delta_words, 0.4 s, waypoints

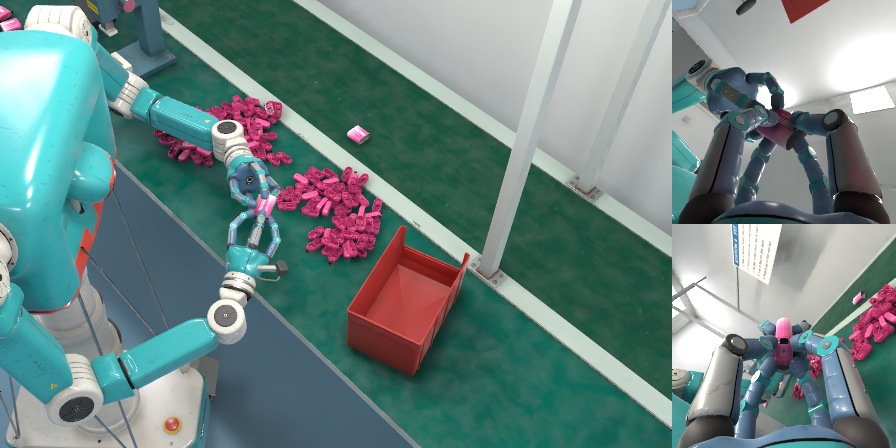R -106 1205 1000, 23 -24 94, -23 93 29, 19, tips 0 -16 122, 16 0 123, 0 16 122, -17 0 122. L -103 1199 1037, 39 -14 -91, 90 25 35, 22, tips 0 17 122, 17 0 123, 0 -18 122, -18 0 122. Camera 1376, 3 77 63, 100 -3 0

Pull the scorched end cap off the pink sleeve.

R left 2 down 5 near 12 tipaway 0 close 15t500527480i463502468m500464470r536500470 L right 5 up 1 away 9 ccw 1 close 14t500475483i463500470m500537470r537500470
